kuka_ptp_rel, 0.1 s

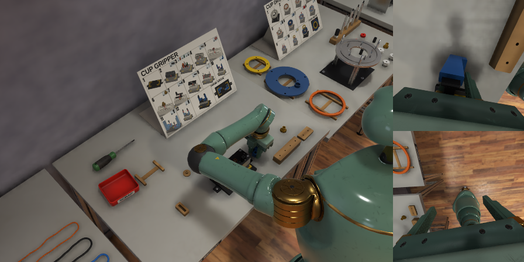R joints 141 84 -111 131 -119 130 -129, 330 -360 233, -1 0 -100, -77 -64 0, 110. L joints 79 38 -85 105 -140 106 -26, 462 155 22, 0 0 -100, -87 -50 -1, 27. Torso joints 306. Base. Camera -325 598 1184, 62 -17 -76, -26 -97 0

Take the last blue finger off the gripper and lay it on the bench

R: PTP_REL {A1 0.02, A2 0.06, A3 0.00, A4 0.02, A5 -0.03, A6 0.04, A7 -0.05}
L: PTP_REL {A1 0.79, A2 0.18, A3 0.13, A4 0.58, A5 0.39, A6 0.74, A7 -0.03}
